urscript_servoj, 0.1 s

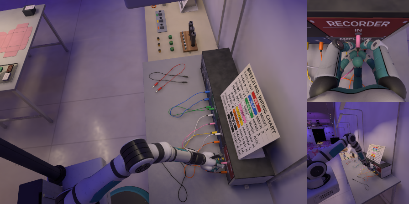R joints -12 57 96 -129 19 -68, 750 87 974, 66 -12 -74, -70 -47 -54, 20, tips 0 -24 147, 23 -8 147, 6 6 143, 12 -17 93, -7 -4 143. Torso joints 876. Base. Camera 460 -197 2225, 2 54 -84, 96 -24 -13
servoj([-0.2168, 0.9886, 1.6785, -2.2563, 0.3375, -1.1860])
rq_move(223)
set_thumb([0.000, -0.024, 0.147])
set_index([0.023, -0.008, 0.147])
set_middle([0.006, 0.006, 0.143])
set_ring([0.012, -0.017, 0.093])
set_little([-0.007, -0.004, 0.143])
set_torso([0.876])
set_base([0.000, 0.000, 0.0000])

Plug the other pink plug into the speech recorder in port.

servoj([-0.2124, 0.9906, 1.6638, -2.2366, 0.3282, -1.2113])
rq_move(229)
set_thumb([0.000, -0.025, 0.147])
set_middle([-0.001, -0.001, 0.138])
set_little([0.003, 0.001, 0.136])
